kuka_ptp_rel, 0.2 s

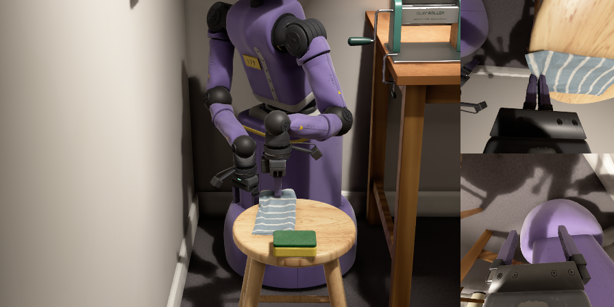R joints 41 -6 -76 66 18 -78 71, 272 86 331, -1 0 -100, 0 -100 0, 68. L joints 21 35 7 109 34 -107 140, 360 306 477, 4 4 -100, 71 71 5, 3. Torso joints 25. Camera 1545 1502 1302, -60 -70 -39, -75 66 -3

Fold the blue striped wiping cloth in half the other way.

L: PTP_REL {A1 -3.03, A2 -0.79, A3 1.27, A4 6.87, A5 0.32, A6 -3.40, A7 2.78}
L: GRIP(0.0)
